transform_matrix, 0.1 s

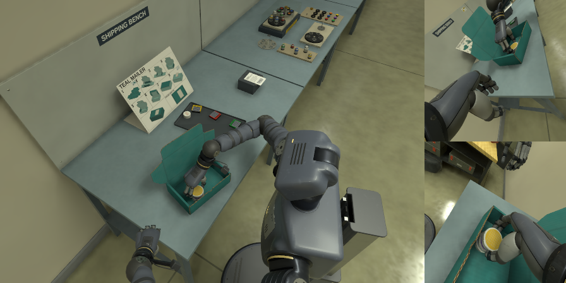R 422 -172 58, -1 0 -100, 57 82 0, 53, tips 14 13 124, 23 81 125, 6 80 125, -10 43 56, -22 42 51. L 502 111 133, 14 -14 -98, -18 97 -17, 40, tips 14 -19 124, 21 -74 126, 4 -74 125, -13 -75 121, -27 -77 109. Base. Camera 214 411 1152, 14 -62 -77, -98 -22 -1
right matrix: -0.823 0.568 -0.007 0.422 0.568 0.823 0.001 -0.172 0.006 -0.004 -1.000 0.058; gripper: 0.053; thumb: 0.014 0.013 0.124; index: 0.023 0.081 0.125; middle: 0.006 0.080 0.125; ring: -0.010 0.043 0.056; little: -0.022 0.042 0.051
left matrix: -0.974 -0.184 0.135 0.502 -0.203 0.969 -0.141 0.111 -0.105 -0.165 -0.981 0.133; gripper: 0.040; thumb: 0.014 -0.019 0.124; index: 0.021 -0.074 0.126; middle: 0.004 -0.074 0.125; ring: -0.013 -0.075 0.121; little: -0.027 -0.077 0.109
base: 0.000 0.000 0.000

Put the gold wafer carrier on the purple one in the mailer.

right matrix: -0.823 0.568 -0.002 0.421 0.568 0.823 0.003 -0.172 0.003 0.001 -1.000 0.045; gripper: 0.038; thumb: 0.015 0.020 0.123; index: 0.023 0.078 0.125; middle: 0.006 0.076 0.124
left matrix: -0.974 -0.184 0.135 0.502 -0.203 0.969 -0.142 0.111 -0.105 -0.165 -0.981 0.133; thumb: 0.015 -0.019 0.124; index: 0.021 -0.074 0.125; little: -0.028 -0.077 0.109
